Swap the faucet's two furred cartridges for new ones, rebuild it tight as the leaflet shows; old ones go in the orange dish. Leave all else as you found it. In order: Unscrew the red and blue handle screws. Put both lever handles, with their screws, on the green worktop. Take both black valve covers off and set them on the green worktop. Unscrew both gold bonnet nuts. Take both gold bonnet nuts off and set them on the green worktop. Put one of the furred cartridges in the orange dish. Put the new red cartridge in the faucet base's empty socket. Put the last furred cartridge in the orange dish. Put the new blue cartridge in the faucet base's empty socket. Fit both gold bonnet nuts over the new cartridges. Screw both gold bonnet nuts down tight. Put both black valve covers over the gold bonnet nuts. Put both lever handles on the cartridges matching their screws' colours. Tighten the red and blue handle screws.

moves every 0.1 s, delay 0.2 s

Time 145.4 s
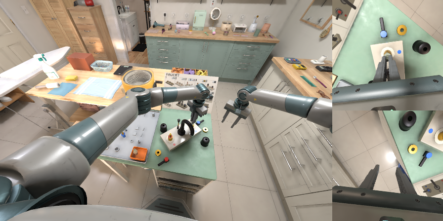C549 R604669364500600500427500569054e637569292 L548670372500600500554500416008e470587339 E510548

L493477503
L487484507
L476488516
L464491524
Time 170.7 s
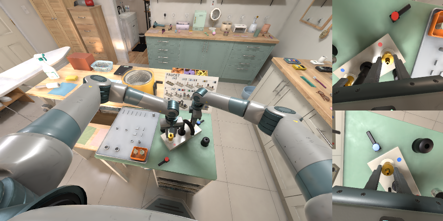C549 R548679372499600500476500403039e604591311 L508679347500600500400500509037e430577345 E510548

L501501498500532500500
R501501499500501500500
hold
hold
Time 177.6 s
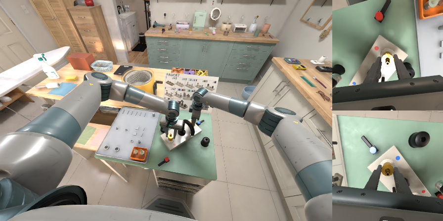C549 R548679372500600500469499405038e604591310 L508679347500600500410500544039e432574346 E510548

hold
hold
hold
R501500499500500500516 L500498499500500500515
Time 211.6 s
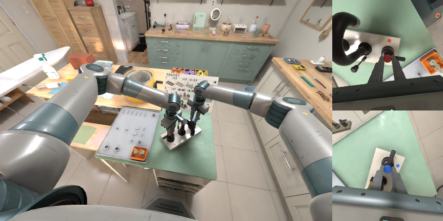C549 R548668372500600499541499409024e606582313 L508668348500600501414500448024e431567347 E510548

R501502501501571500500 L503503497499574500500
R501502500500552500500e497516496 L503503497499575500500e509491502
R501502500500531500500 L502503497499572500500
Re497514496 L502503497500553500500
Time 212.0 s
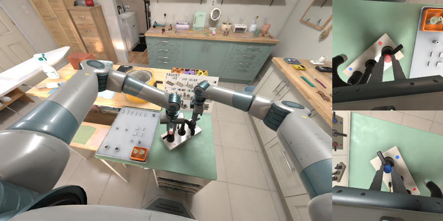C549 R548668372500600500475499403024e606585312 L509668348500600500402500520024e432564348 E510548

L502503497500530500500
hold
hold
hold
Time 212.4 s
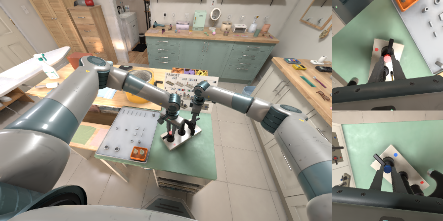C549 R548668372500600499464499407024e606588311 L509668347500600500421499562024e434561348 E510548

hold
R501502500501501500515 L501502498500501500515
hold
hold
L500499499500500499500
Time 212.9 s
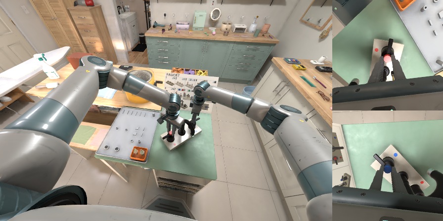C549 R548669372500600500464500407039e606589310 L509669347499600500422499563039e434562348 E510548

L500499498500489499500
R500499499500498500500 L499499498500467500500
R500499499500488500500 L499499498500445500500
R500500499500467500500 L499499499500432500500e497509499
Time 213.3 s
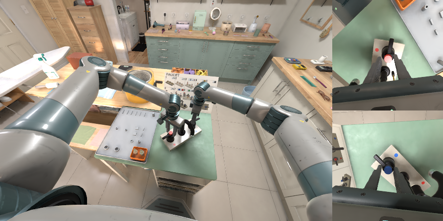C549 R548669372500600500463500407039e606589310 L509669347500600500418500558039e433562348 E510548

R500499499500446500500 L500499499500428500500
R500499499500433499500 L500499499500427500500
R500498499500428499500 L500499499500426500500
R499498499500427500500 L499499499500426500500
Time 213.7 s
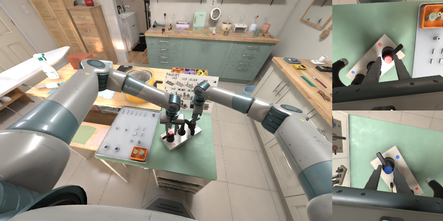C549 R548669372500600500503500400039e606586311 L509668347500600500401500486039e431565347 E510548

R499498498500426500500 L500500498500426500500
R500499498500426500500 L499499499500427500500
R500499498500426500500e498489504 L500500498500427500500e496513497
R500499499500426500500 L499499499501426500500
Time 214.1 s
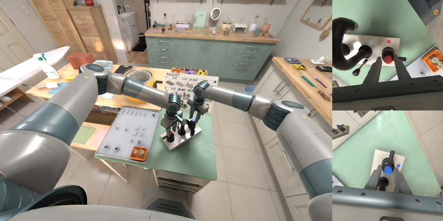C549 R548668372500600500577499436039e606583312 L509668347500600499446499416039e429570346 E510548

R500499499500426500500 L500499499501426500500
R500499499500427500500 L500499499500426500500
R499498499500427500500 L500499500500426500500
R500498498500426500500 L500499500500426500500e497515496
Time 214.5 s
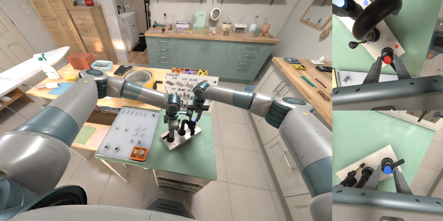C549 R548669372501600500599499517039e606580313 L509668347500600500528500404039e428575345 E510548

R500498499500426500500 L500499500500427500500
R500498499500426500500 L500499499500427500500
R500499499499427500500 L500499499500427500500
R499499499499427500500 L499499499500426501500e498517495
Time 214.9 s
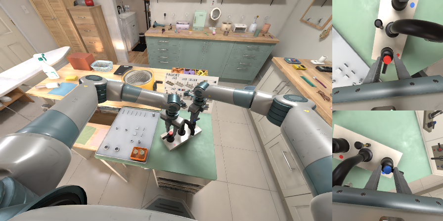C549 R548669372501600501552499585039e606577313 L509668347501600499591499458039e426580344 E510548

R499499499500426500500 L499499499500426501500
R500499499500426500500 L500499499501426501500
R500499499500426500500 L500499498501426500500e499517494
R500498499500426500500 L500499498500435500500
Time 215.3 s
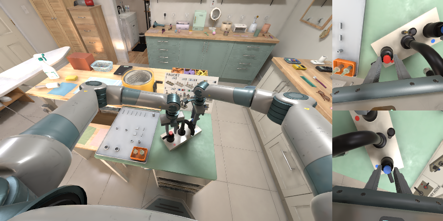C549 R548669372500600500470500595039e606576314 L509668347500600499591500541039e425586342 E510548

R500499498500426500500 L500499498500455500500
R499499499500434500500 L500499499500476500500
R499499499500455500500
R499499499500477500461 L500499499500497500461
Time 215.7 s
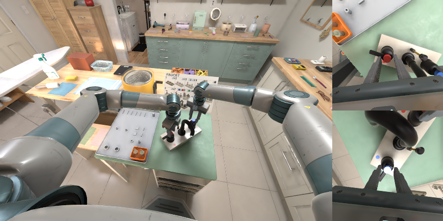C549 R548669372500600500405500531039e606574315 L509668347500600500542500591039e425590340 E510548

hold
hold
hold
R499499498500507500500 L500499500501501500500
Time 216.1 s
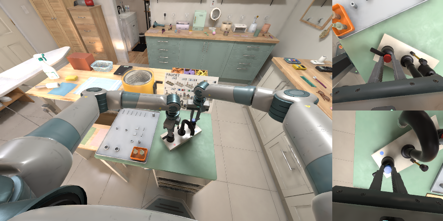C549 R548669372500600500401500511024e605574315 L508668347500600500540500592024e424591340 E510548

R499499498500529500500 L500499500501502500500
R499499498500551500500 L500499500501509500500
R499499498500567500500 L500499500500529500500
R499499498500572500500e498504500 L500499500500551500500
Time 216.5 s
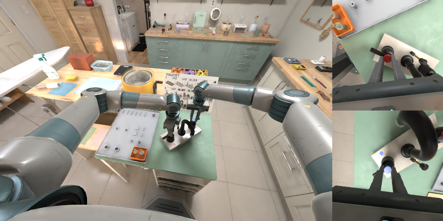C549 R548669372500600500404500528024e605574315 L508668346500600500541500591024e424590340 E510548

R499499499500574500500 L500500500501566500500
R499499499500574500500 L500500500501572500500e504481507
R499499499500575500500 L501500501500574499500
R498499500500575501500 L501500501500574499500
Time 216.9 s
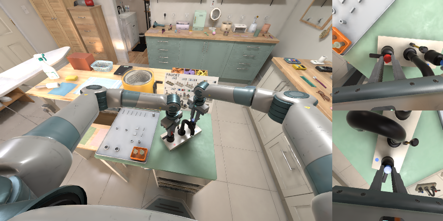C549 R548668373501600500454500589024e605575315 L508668347500600500583500556024e425586342 E510548

R498499500501575501500 L502500501500575499500
R498499500501575501500 L502500501501575499500e507482506
R498499501501575500500 L502500501501575499500
R499499501501575500500 L503500501500575499500
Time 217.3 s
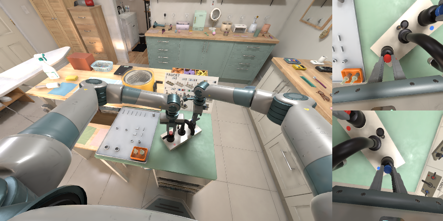C549 R549669373501600500537500593024e606578314 L508668347500600499597500474024e426580344 E510548

R499499501501574500500 L503500500500574499500
R499499501501574500500 L503500500500575499500
R499499501501575500500e498506499 L504500500500575499500
R499499501501575500500 L504500500500575499500
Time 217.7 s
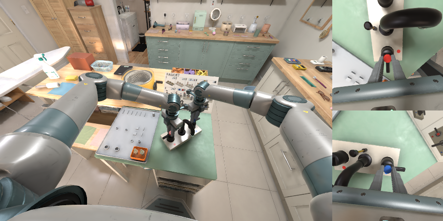C549 R549668372501600499595500533024e606580313 L508668347499600500544500410024e428574346 E510548

R500499501501575500500 L504500499499575499500e506486503
R500499501501575499500 L504500499499575499500e507486503
R500499501501575499500 L504499498499575499500e507486503
R500499501501575499500 L504499498499575499500e505489502
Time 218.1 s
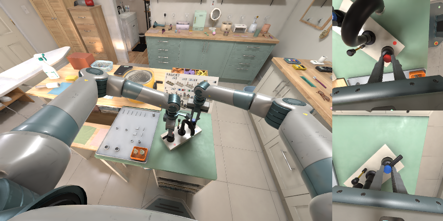C549 R549669372500600499587500450024e607583312 L508668347499600500461500408024e430570347 E510548

R501499501501575500500 L503499497499575499500e506489502
R501499501500575500500 L503499497499575499500
R501500500500570500500 L503499497499574500500
R501500500500550500500 L503499497499574500500
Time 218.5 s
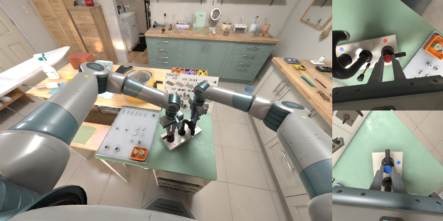C549 R548669372500600500519500402024e606586311 L508669347499600501405500470024e431565347 E510548

R501500500500529500500 L502499497499571500500
L502499497499551500500e505494501
L501499497500528500500
L501499497500511500500
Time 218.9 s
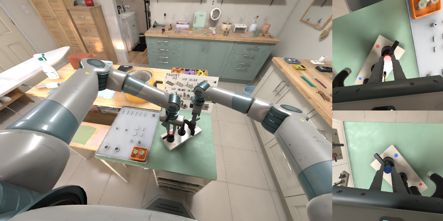C549 R548669372500600500466500406024e606588310 L509669347500600500413500550024e433563348 E510548

hold
hold
hold
R501500499500501500515 L501499497500500500514
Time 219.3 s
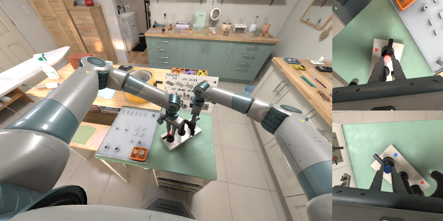C549 R548669372500600500464500407024e606588310 L509669347500600500422500562024e433562348 E510548

hold
hold
hold
R500499499500499500500 L499499499500488500500
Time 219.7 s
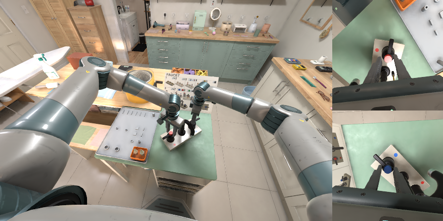C549 R548669372500600500463500407039e606588310 L509669347500600500422500562038e433562348 E510548

R500498499500498500500 L499500499500465500500
R500498499500486500500 L499500499500444500500e497509499
R500498499501465500500 L500500499500431500500
R500499499501444500500 L500499499500427500500
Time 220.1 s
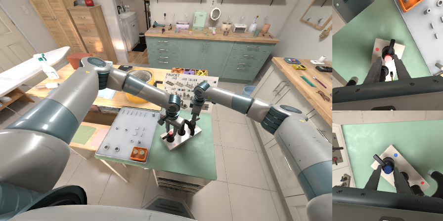C549 R548669372499600500465499406039e606588310 L509669346500600500410500544038e432564347 E510548

R500499499500432500500 L500499499500426500500e495513498
R500499499500428500500 L500499499500427500500
R499499499500427500500 L500500499500427500500
R500499499500427500500 L500500499500427500500e496512498
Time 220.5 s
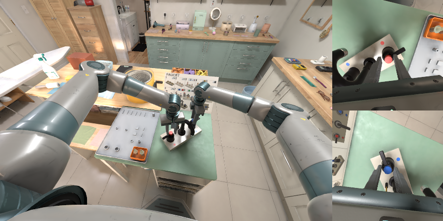C549 R548669372500600500526500403039e606585311 L509668347500600500407500463038e431567347 E510548

R500499499500426500500 L499500499500426500500
R500498500500426500500 L499499499501426500500
R500499499501426500500 L499499499501426500500
R499498499500426500500 L500499499501426500500
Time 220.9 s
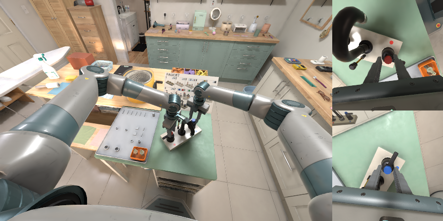C549 R548669372500600499594500466039e606582312 L509668347500600499477499403038e429571346 E510548

R499499498500427500500 L499499498500426500500e497513497
R499498499500427500500 L500499499500426500500
R500499498500426500500 L500499499500427500500
R500499499500426500500 L500499499500427500500
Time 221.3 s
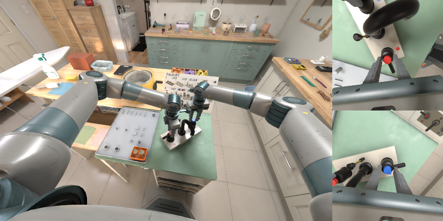C549 R548669372501600500588499548039e606579313 L509668347500600500559500419038e427576345 E510548

R500499499500426500500 L500499499500427500500
R500498499500426500500 L499499499501426500500
R500498499500426500500 L499500499501426500500e498516495
R500499499499427500500 L500499499500426500500
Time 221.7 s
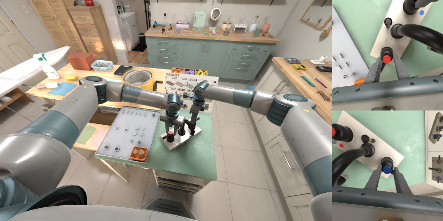C549 R548669372501600500531499595039e606577314 L509668347500600499598500480038e426582343 E510548

R500500499499427500500 L501499499500426500500
R499499499500427500500 L500499499500426500500
R499499499500426500500 L500500499500437500500
R500499499500426500500e496494503 L500499499500458500500
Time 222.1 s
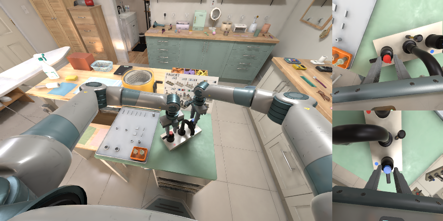C549 R548669372500600500440500580039e605576314 L509668347501600500572500570038e425588341 E510548

R500499499500435500500 L500499499500478500500
R500499499500457500500
R500499498500479500461 L500499499500497500462
L500499499
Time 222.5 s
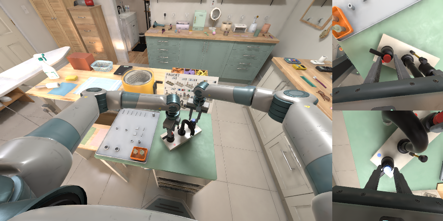C549 R548669372500600500403500522039e605574315 L509669347501600500541500591038e424591340 E510548

hold
hold
R499499499500509500500 L500499499501501500500
R499499499500531500500 L500499500501502500500
